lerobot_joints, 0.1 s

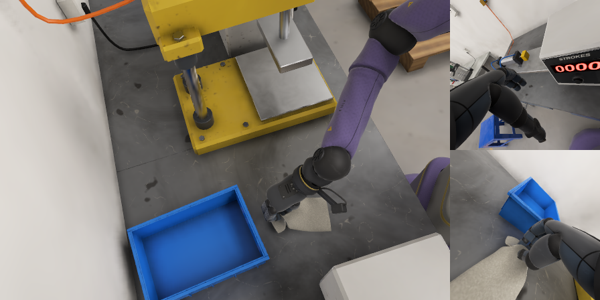R joints -9 36 -3 89 0 -55 63, 374 -508 37, 2 -3 -100, 69 -72 3, 0, tips 18 36 103, 26 51 106, 7 51 106. L joints 32 1 -65 110 -1 -109 65, 353 -42 226, -8 0 -100, -100 0 8, 83, tips 17 11 104, 26 -92 107, 7 -92 107. Torso joints 499. Camera 618 -421 868, -35 -30 -89, -48 87 -11
{"right_j1.pos": -9.0, "right_j2.pos": 35.5, "right_j3.pos": -2.5, "right_j4.pos": 89.4, "right_j5.pos": 0.1, "right_j6.pos": -54.8, "right_j7.pos": 62.6, "right_grip.pos": 0, "right_thumb_x.pos": 17.6, "right_thumb_y.pos": 35.7, "right_thumb_z.pos": 103.4, "right_index_x.pos": 26.3, "right_index_y.pos": 51.2, "right_index_z.pos": 105.6, "right_middle_x.pos": 7.2, "right_middle_y.pos": 51.2, "right_middle_z.pos": 105.6, "left_j1.pos": 32.3, "left_j2.pos": 0.7, "left_j3.pos": -65.0, "left_j4.pos": 110.1, "left_j5.pos": -1.5, "left_j6.pos": -108.6, "left_j7.pos": 64.7, "left_grip.pos": 100, "left_thumb_x.pos": 16.8, "left_thumb_y.pos": 10.8, "left_thumb_z.pos": 104.2, "left_index_x.pos": 26.3, "left_index_y.pos": -91.8, "left_index_z.pos": 106.5, "left_middle_x.pos": 7.2, "left_middle_y.pos": -91.8, "left_middle_z.pos": 106.5, "t1.pos": 499.1}

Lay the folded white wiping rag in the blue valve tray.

{"right_j1.pos": -9.8, "right_j2.pos": 36.5, "right_j3.pos": -1.5, "right_j4.pos": 93.1, "right_j5.pos": 0.0, "right_j6.pos": -58.0, "right_j7.pos": 63.5, "right_grip.pos": 0, "right_thumb_x.pos": 21.6, "right_thumb_y.pos": 65.8, "right_thumb_z.pos": 85.1, "right_index_x.pos": 26.3, "right_index_y.pos": 27.2, "right_index_z.pos": 91.6, "right_middle_x.pos": 7.2, "right_middle_y.pos": 38.7, "right_middle_z.pos": 100.1, "left_j1.pos": 32.3, "left_j2.pos": 0.7, "left_j3.pos": -65.0, "left_j4.pos": 110.2, "left_j5.pos": -1.5, "left_j6.pos": -108.6, "left_j7.pos": 64.6, "left_grip.pos": 100, "left_thumb_x.pos": 16.8, "left_thumb_y.pos": 10.8, "left_thumb_z.pos": 104.2, "left_index_x.pos": 26.3, "left_index_y.pos": -91.8, "left_index_z.pos": 106.5, "left_middle_x.pos": 7.2, "left_middle_y.pos": -91.8, "left_middle_z.pos": 106.5, "t1.pos": 498.7}
